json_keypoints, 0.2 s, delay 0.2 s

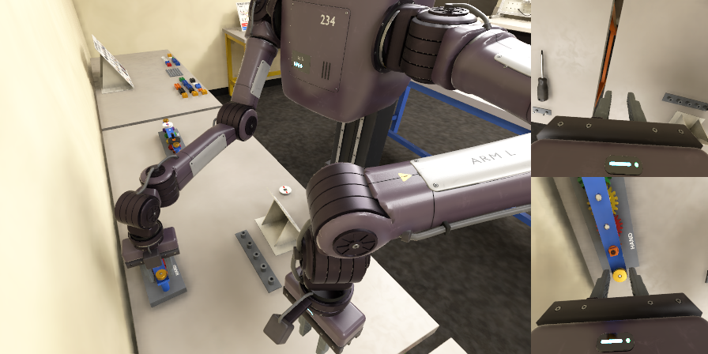R 565 -20 85, -1 0 -100, -96 28 1, 34. L 430 344 211, 0 0 -100, 0 -100 0, 28. Base. Camera 630 475 699, -49 -63 -60, -79 61 0
{"right": {"points": [566.1, -20.0, 204.6, 591.5, -27.6, 84.5, 539.4, -12.1, 84.8]}, "left": {"points": [429.4, 344.1, 330.7, 429.7, 319.9, 210.7, 429.8, 367.8, 210.6]}, "base": [0.0, 0.0, 0.000]}

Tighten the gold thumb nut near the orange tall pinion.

{"right": {"points": [565.5, -18.8, 205.2, 591.9, -17.0, 85.0, 537.7, -21.5, 85.3]}, "left": {"points": [429.4, 343.8, 330.8, 429.7, 319.7, 210.8, 429.9, 367.6, 210.8]}, "base": [0.0, 0.1, 0.000]}
